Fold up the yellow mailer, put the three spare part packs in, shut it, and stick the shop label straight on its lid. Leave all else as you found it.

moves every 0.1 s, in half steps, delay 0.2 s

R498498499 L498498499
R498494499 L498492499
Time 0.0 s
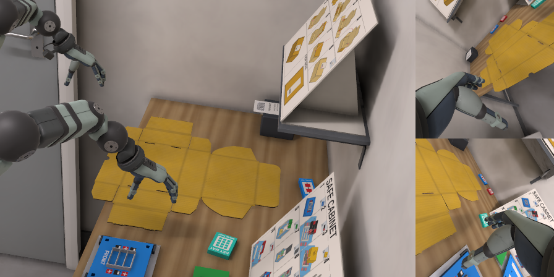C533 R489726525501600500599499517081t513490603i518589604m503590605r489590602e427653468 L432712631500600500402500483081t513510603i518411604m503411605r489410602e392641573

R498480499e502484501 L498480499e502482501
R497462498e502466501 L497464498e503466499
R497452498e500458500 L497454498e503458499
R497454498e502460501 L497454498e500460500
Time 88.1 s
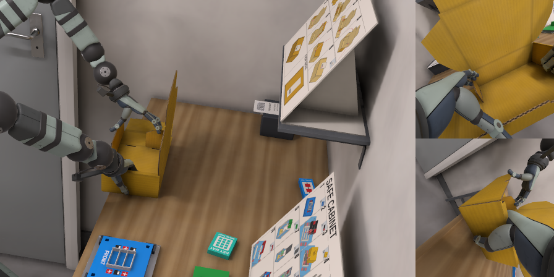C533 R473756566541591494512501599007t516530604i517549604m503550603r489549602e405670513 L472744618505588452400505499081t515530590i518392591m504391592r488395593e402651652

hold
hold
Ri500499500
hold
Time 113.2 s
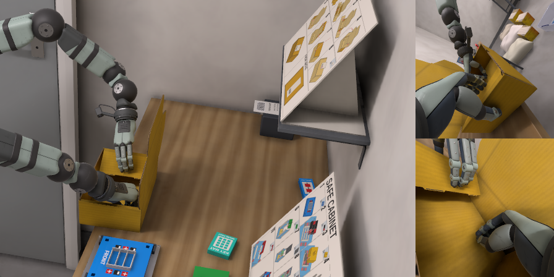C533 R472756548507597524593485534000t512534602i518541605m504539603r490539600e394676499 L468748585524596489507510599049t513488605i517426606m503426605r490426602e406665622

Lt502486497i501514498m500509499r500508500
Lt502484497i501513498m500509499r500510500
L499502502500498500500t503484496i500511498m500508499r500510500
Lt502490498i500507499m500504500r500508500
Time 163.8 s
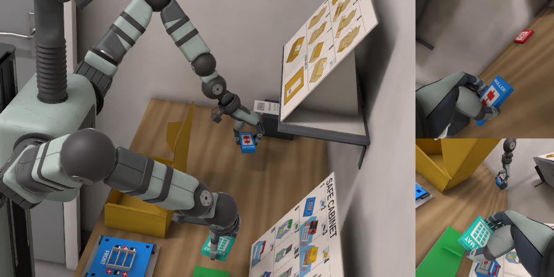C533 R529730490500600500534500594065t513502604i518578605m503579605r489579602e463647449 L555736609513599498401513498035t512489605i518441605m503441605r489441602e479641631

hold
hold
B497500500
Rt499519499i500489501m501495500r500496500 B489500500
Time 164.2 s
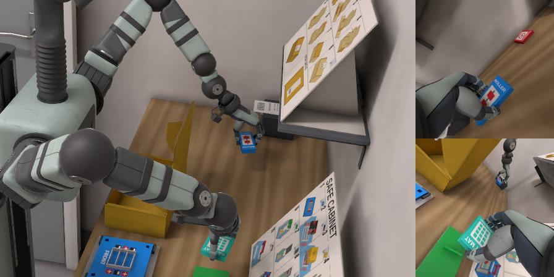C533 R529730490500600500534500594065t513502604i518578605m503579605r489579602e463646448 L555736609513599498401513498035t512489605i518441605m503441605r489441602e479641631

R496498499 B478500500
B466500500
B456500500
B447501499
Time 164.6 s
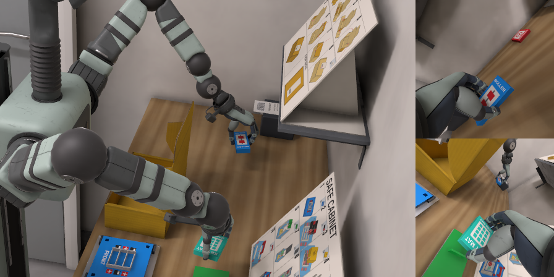C533 R521730491500600500534500594065t512502604i518578605m503579605r489579602e453646450 L547737610513599498401513498035t512489605i518441605m503441605r489441602e470641632

B441501499
B438501500
B435500500
B436500499
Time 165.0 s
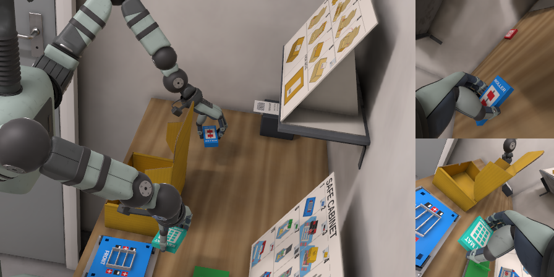C533 R495730495500600500535500594065t512502604i518578605m503579605r489579602e429646453 L521736614513599498401513498035t512489605i518441605m503441605r489441602e445641636

B440500499
Lt502481497 B444501500
L503502499500500500500 B450501500
B461500500
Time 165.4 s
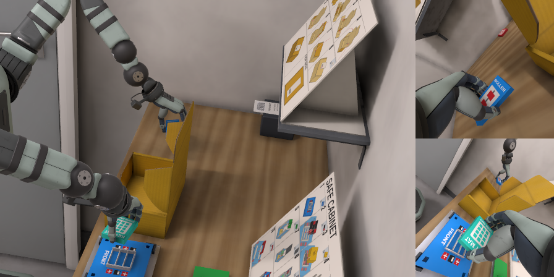C533 R465730499500600500535500594065t512501604i518578605m503579605r489579602e402647458 L492736618513599498401513498035t513489605i518441605m503441605r489441602e419641640

B471500500
B482500500
hold
hold
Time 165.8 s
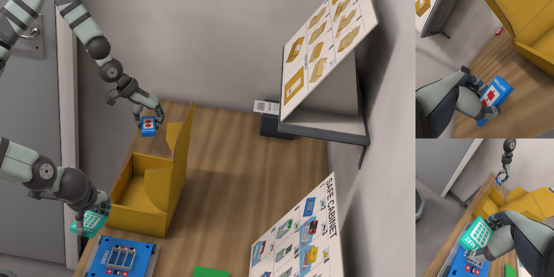C533 R454729501500600500535500594065t512501604i518578605m503579605r489579602e389647460 L481736620514599498401514498035t513489605i518441605m503442605r489441602e406641642

Rt501520499
hold
hold
hold
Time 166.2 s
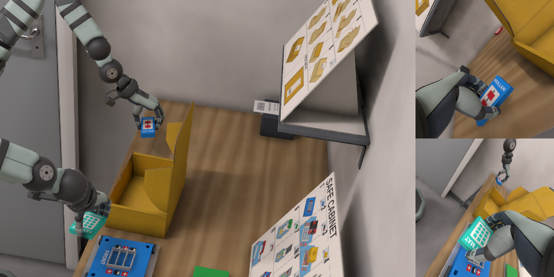C533 R455730501500600500535500594065t512502604i518578605m503579605r489579602e389647460 L482737620513599498401513498035t513489605i518441605m503442605r489441602e406641642

hold
hold
L491488463501508506500
L482474426503516509500
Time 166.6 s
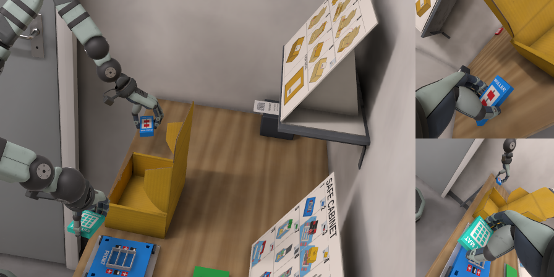C533 R455730501500600500535500594064t513502604i518579605m503579605r489579602e389647460 L481736619513599498401513499035t513489605i518441605m503442605r489441602e406641642

L477468411504518512500
L477468411504518512500
L480470413502518511500
L484474415502516511500t500481497m501508497
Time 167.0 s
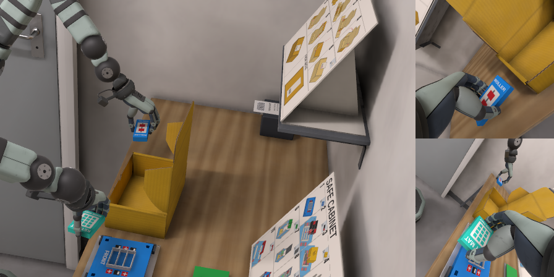C533 R455730501500600500535500594064t513502604i518579605m503579605r489579602e389646460 L477730602505600499401505511035t513489605i518441605m503442605r489441602e405635631

L487486417501510506500
R497498501 L492498418501504503500
L501510422
L509522427
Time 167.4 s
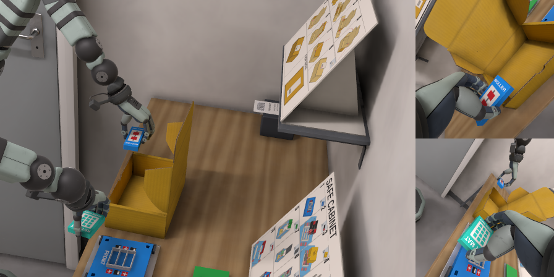C533 R455730501500600500535500594064t513502604i518579605m503579605r489579602e389646460 L475728581500600500402500519035t513489605i518441605m504442605r489441602e406632618

L523538443498500499500
L531550460
L524558485
L513562506
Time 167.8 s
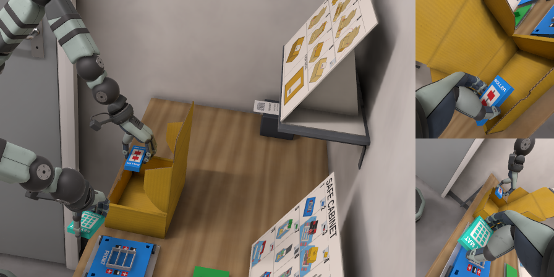C533 R455730501500600500535500594064t513502604i518579605m503579605r489579602e389646460 L480736570500600500402500519035t513489605i518441605m504442605r489441602e415638606

L507564514
L506560513
L503544509
L499528504
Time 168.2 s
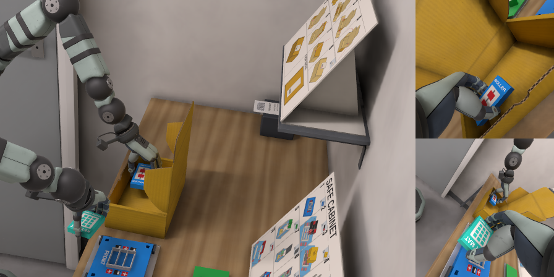C533 R455730501500600500535500594064t513502604i518579605m503579605r489579602e388646460 L482750571500600500402500519035t513489605i518441605m504442605r489441602e423646605

L499520502
L497516501
L497508501
hold
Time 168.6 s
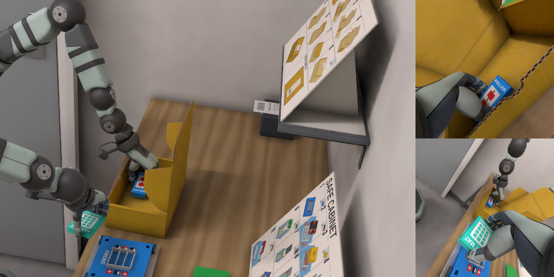C533 R455730501500600500535500594064t513502604i518579605m503579605r489579602e388646460 L483755572500600500402500519035t513489605i518441605m504442605r489441602e426650604

L499500502
hold
Lt500486498i499508498m500506498
Lt500495500i500503500m500502500
Rt499519500i501489501m500495500r500496501 Lt500501500i500499500m500499500r500499500
hold
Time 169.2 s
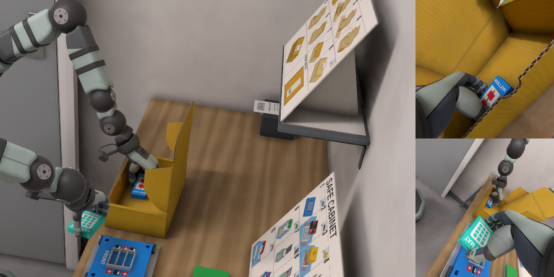C533 R455730501500600500535500594064t513502604i518579605m503579605r489579602e388646460 L483756572500600500402500519036t513489605i517441605m504442605r489441602e426650604

Li500499500m500499500r500498500
Lt500501500i500499500m500499500r500498500
Lt500503500i500497500m500497500r500496500
Lt500506500i500491500m500491500r500491500
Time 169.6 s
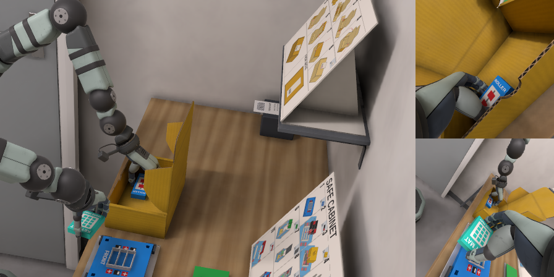C533 R455730501500600500535500594065t512501605i519578606m503579605r489579603e388646460 L483756572500600500402500519039t513491605i518439605m504440605r489440602e426650604

Lt500506500i500489500m500488500r500489500
Rt501520499i499490500r500497500 Lt500503500r500491500
Lt500499500
Li500498500
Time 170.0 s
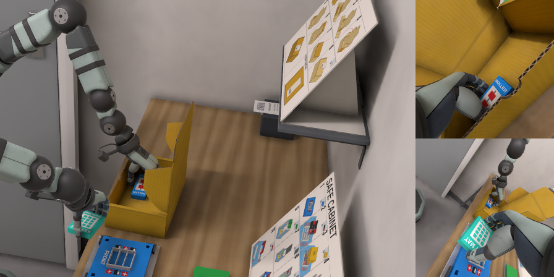C533 R455730501500600500535500594065t512501604i518578605m503579605r489579603e388646460 L483756572500600500402500519056t513497605i518429605m504428605r489428602e426650604

L497496501t500498500
L497486501m499500500
L497474501
L499466502
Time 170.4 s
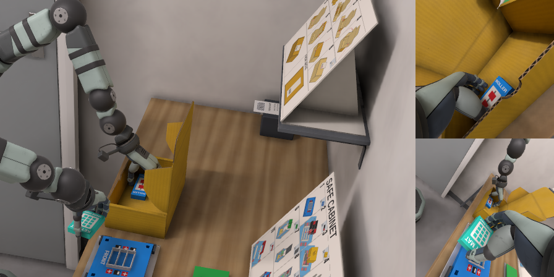C533 R455730501500600500535500594064t512502604i518578605m503579605r489579602e388646460 L483755572500600500402500519055t513495605i518428605m504428605r489428602e426649604

L497462501
L492444495
L485424490
L479414491e454454513
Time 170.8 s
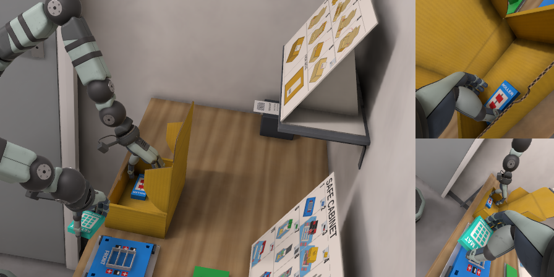C533 R455730501500600500535500594064t512502604i518578605m503579605r489579602e388646460 L482745571500600500402500519055t513495605i518427605m503428605r489427602e421644605

L480416494e454460515
L487450498e473478509
hold
L502498501
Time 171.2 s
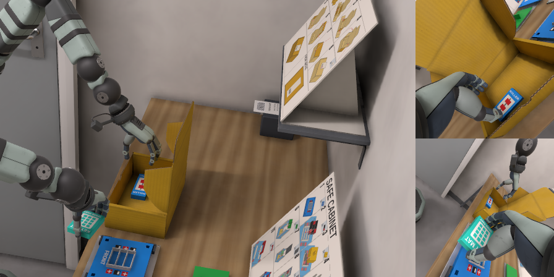C533 R454730501500600500535500594064t512502604i518578605m503579605r489579602e388646460 L478730569500600500402500519055t513495605i518427605m503428605r489427602e411635608

hold
R498498503500502500500 L497498505501502498500t500502500i500497500m500497500r500497500
R500496512500510500500 L492500516504514493500t500505500i500494500m500494500r500493500
R503496521500518500500 L489502528508526488500t500509500i500491500m500491500r500491500
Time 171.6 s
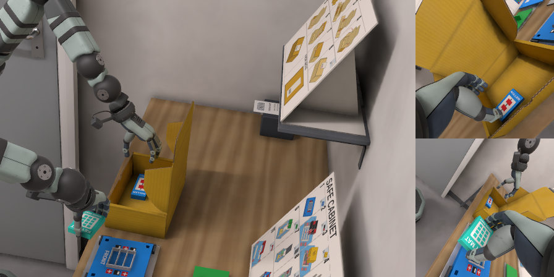C533 R455730501500600500535500594064t512502604i518578605m503579605r489579602e389646460 L479730570500600500402500520055t513495605i518427605m503427605r489427602e411635608

R505496525498522499500 L487502534512532486500t500510500i500490500m500490500r500490500
R506496528498524499500 L489502536512532486500
R505498525500524500500 L487504534510532488500i500497500
R505498525500522500500 L487504534510532485500
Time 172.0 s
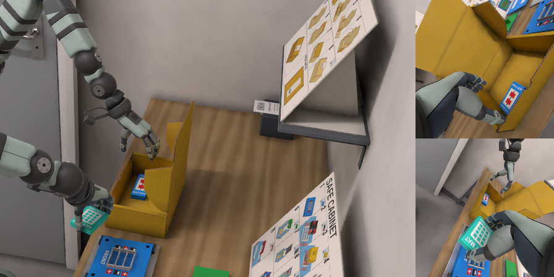C533 R456729506500600500550500587064t512502604i518578605m503579605r489579602e388645461 L477730576511599507409507541077t513505605i518415605m503417605r489416602e409634615

R505496525500522500500 L488502533510532485500
R505496525500522500500 L488502533512532486500
R505496525501522498500 L487502534512532486500
R504496524501524498500 L487504534510532488500
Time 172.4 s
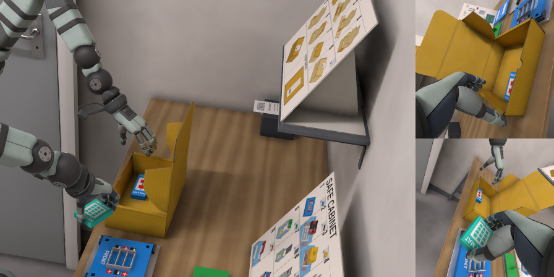C533 R458729511500600500564500577064t512502604i518578605m503579605r489579602e389643464 L475731584524597511423512562078t513506605i518415606m503415605r489415602e407635625

R504496524500524500500 L487502534510532485500
R505498525500522500500 L487502534510532485500
R506498523500522500500 L490504534512532486500
R506498523500522500500 L488504533512532486500
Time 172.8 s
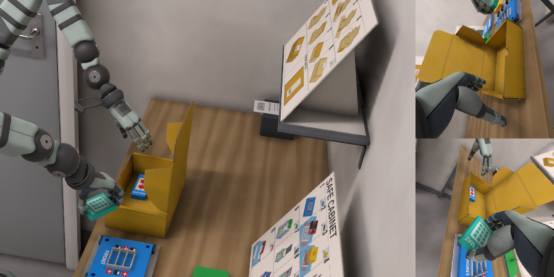C533 R459728517500600500576499564064t512502604i518578605m503579605r489579602e391641469 L473732592537592512442513580078t513506605i518415606m503415605r489415602e405638637

R505498522500524500500 L487502534512532486500
R504496524500524500500 L487502534512532486500
R504496524498522499500 L489502536510532485500
R505496525498522499500 L489504536510532485500
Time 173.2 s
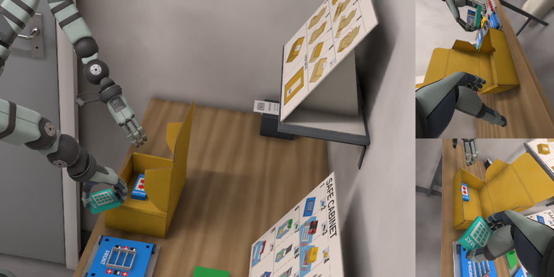C533 R461728522500600501587500550064t512502604i518578605m503579605r489579602e392639475 L471732599549587509464510593078t513506605i518415606m503415605r489415602e401641647

R506498523500522500500 L489504536512532486500
R505498522500524500500 L489504536512532486500
R504498519500524500500 L488502533512532486500
R507496526500524500500 L489502531512530486500
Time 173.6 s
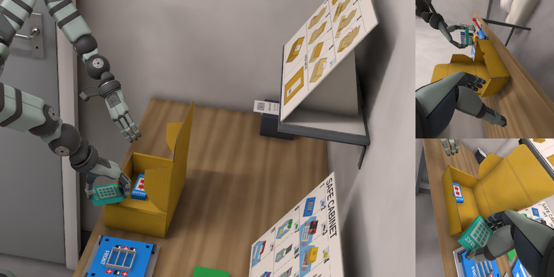C533 R462728527500600500594500534064t512502604i518578605m503579605r489579602e394637484 L469733607559580503489505599078t513506605i518415606m503415605r489415602e396645655

R518500545500530500500 L492502519505518492500
R531506566500534500500
R544516565500536500500
R557528552500538500500
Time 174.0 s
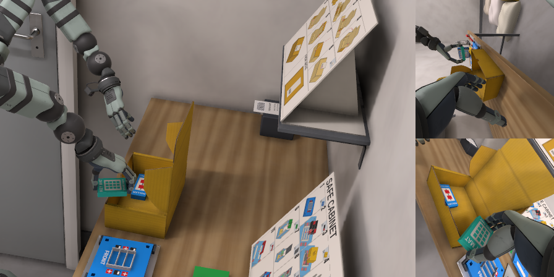C533 R467728537500600500599500513064t512502604i518578605m503579605r489579602e399637499 L468734612564577498503501600078t513506605i518415606m503415605r489415602e395646657

R563538527500538500500
R561546509500536500500t502519500
R538554494499522497500
R513560487
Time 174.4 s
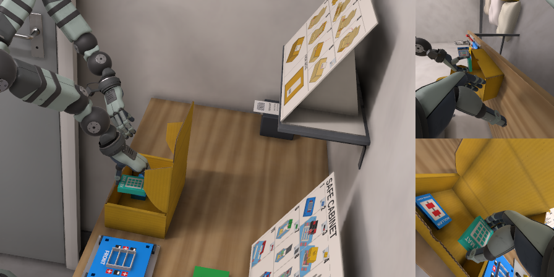C533 R480736545499600500599501484065t512502604i518579605m503579605r489579602e408649515 L468734612564577498503501600078t513506605i518415606m503415605r489415602e395646657

R502562482
R499560483
R499546490500500500500t499519499 L498498499
R499528497e515526495
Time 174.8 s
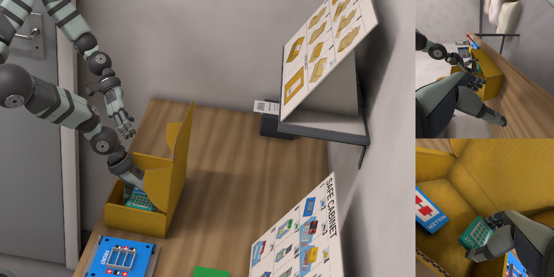C533 R483750542500600500598500481065t514502605i518579605m503579605r489578602e414657516 L468734612564577498503501600078t513506605i518415606m503415605r489415602e395646657

R497518501e513520492
R497516498e510518495
R497510498e507512497
hold
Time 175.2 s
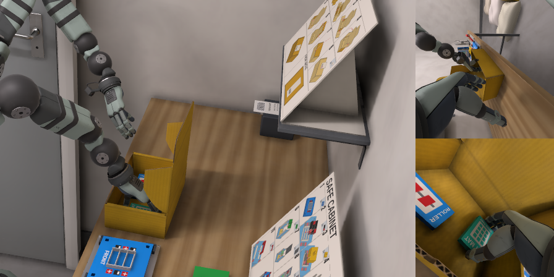C533 R483756542500600500598500481065t513502605i518579605m503579605r489579602e416661515 L468734612564577498503501600078t513506605i518415606m503415605r489415602e395646657

hold
hold
L498498499
hold
hold
L499498497
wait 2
L498498499
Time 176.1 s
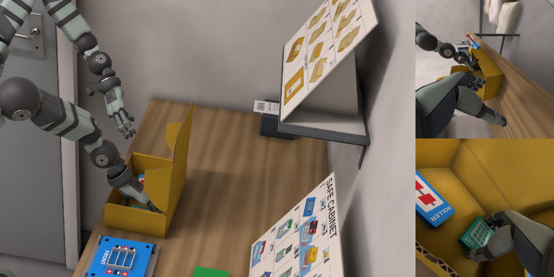C533 R483756542500600500598500481065t513502604i518579605m503579605r489579602e417662515 L468734612564577498503501600078t513506605i518415606m503415605r489415602e395646657

Rt499514500i500492501m500496500
Rt500505500i500497500m500499500r500499500
Rt500499500i500501500m500501500r500501500
hold
Ri500501500m500501500r500501500
Rt500499500i500501500m500501500r500501500
Rt500498500i500503500m500503500r500503500
Rt500493500i500506500m500508500r500507500
Rt500493500i500504501m500510500
Ri500503500m500509500
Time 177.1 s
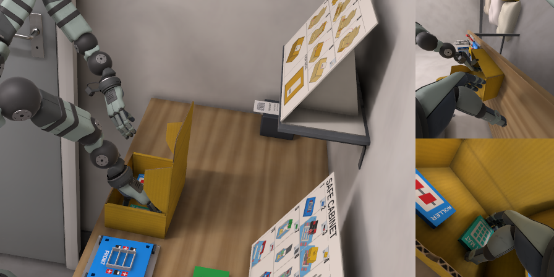C533 R483756542500600500598500481074t513497604i518584605m503583605r489583602e417662515 L468734612564577498503501600078t513506605i518415606m503415605r489415602e395646657

Rm500506500
Rm500501500
R498496499m500499500
R498486499m500497500
R498472499m500497500
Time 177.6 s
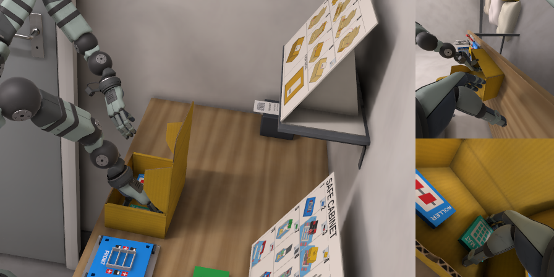C533 R483756542500600500598500481081t513492604i518585606m503591605r489587602e417662515 L468734612564577498503501600078t513506605i518415606m503415605r489415602e395646657

R498466499m500497500
R497462498t500503500i500501499r500499500
R491442506t500504501i500498500m500495501r500497500
R482420517t500506501i499500500m500498500
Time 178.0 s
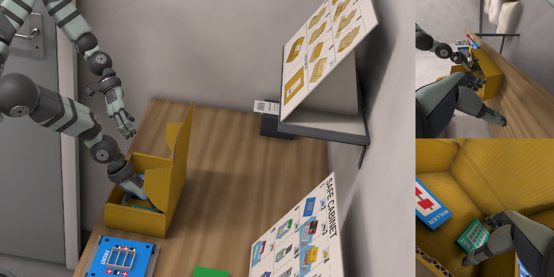C533 R483750542500600500598500481081t513492604i518585606m503588605r489587602e415657514 L468734612564577498503501600078t513506605i518415606m503415605r489415602e395646657

R471412519t500512502i499497501m500496501
R462420511500498500500t499502500i500503499m500498500r500498500
R457446481500486500500t499500499i500500499m500496500r500497500
R455476452500472500500i500501499
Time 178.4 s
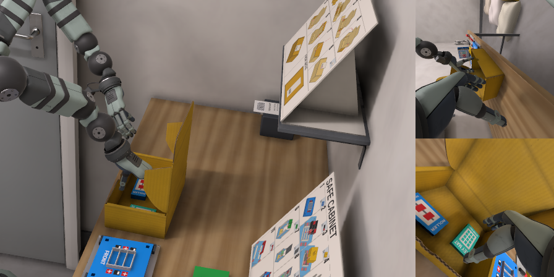C533 R478734545500600500598500481070t513500606i517582606m503584606r489584602e406646514 L468734612564577498503501600078t513506605i518415606m503415605r489415602e395646657

R456492440502466501500i500501499
R454494439502466501500i500503499
R453492440500464500500
R454490443500464500500t500504501i500506499m500499500
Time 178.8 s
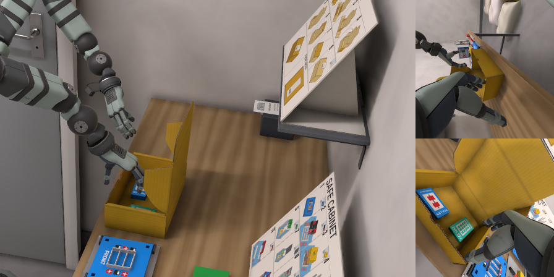C533 R469729536500600500600500501069t512498604i517579607m503581605r489581602e400638496 L468734611564577498503501600078t513506605i518415606m503415605r489415602e395646657

R452492442502466501500t501509501i500504499m500498500
R453492440502466501500t500499500i500505498m500499500
R454492439500466500500i500500499m500501500e455512411
R454492439500466500500i500498499m500501500
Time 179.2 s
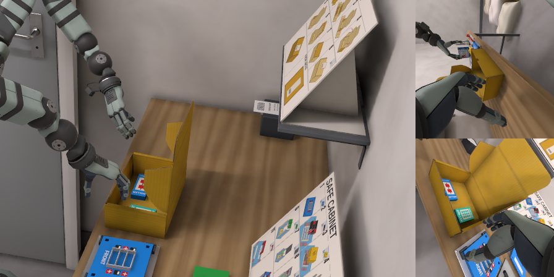C533 R459727523500600500596500527066t513503605i517583606m503580605r489581602e391636477 L468734612564577498503501600078t513506605i518415606m503415605r489415602e395646657

R455492442500466500500
R453492440499464502500
R453492440499466502500
R457494445500468500500
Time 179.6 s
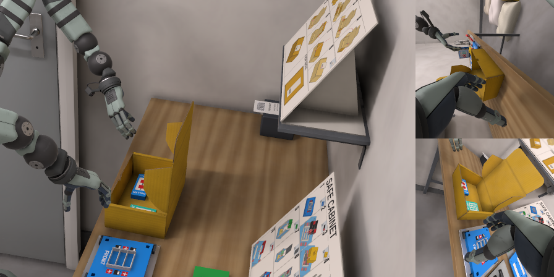C533 R449726510500600500586500552070t512498604i517581605m503581605r489581602e379640459 L468734612564577498503501600078t513506605i518415606m503415605r489415602e395646657

R473496468500480500500
R490498489
hold
hold
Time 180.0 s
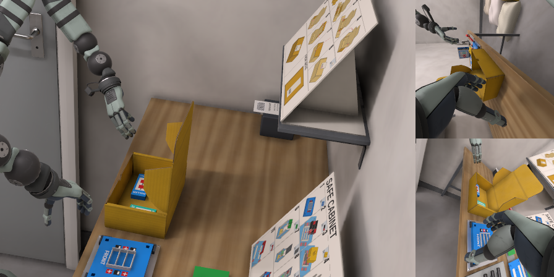C533 R442725501500600500574500567070t512498604i517581605m503581605r489581602e371643452 L468734611564577498503500600078t513506605i518415606m503415605r489415602e395646657

hold
hold
hold
R500500500
